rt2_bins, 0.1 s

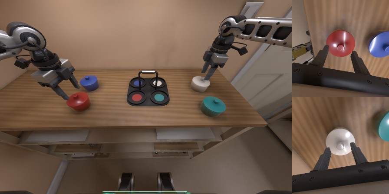R 547 -313 977, 1 0 -100, -99 12 -1, 52. L 417 320 981, 1 0 -100, 98 -19 1, 59. Base. Head 0 48. Camera 118 0 1276, 67 0 -74, 0 -100 0

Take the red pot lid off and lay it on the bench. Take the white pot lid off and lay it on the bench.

0 128 128 128 128 128 128 148 128 128 128 128 128 128 148 128 128 128 128 128
